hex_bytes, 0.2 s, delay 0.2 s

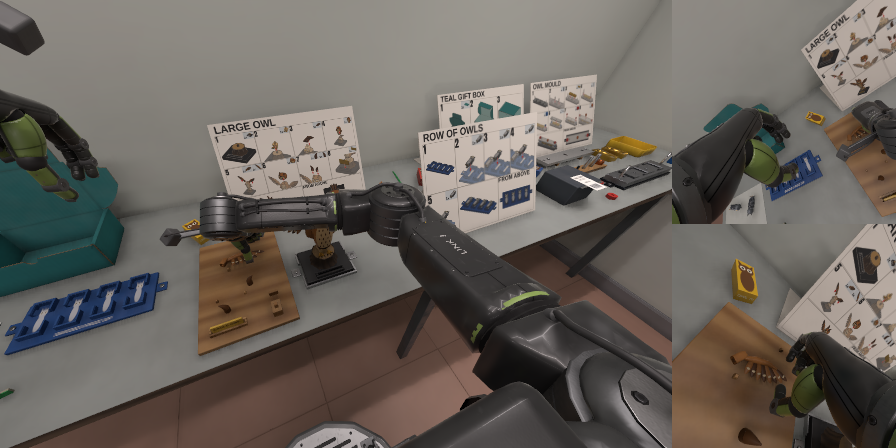R -216 467 410, 10 99 3, -27 0 96, 24, tips 16 20 106, 17 74 107, 6 44 74, -10 41 66, -21 39 60. L -361 184 287, 0 100 1, 37 0 -93, 41, tips 14 -19 124, 24 -75 125, 7 -75 125, -10 -40 66, -21 -39 59. Base. Camera 505, 0 68 74, 100 0 0

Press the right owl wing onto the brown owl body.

8157F9867800800800C0580080080080080080080080080080080080080080080080080080080080080093B800800800800800800800800800800800800800800800800800800
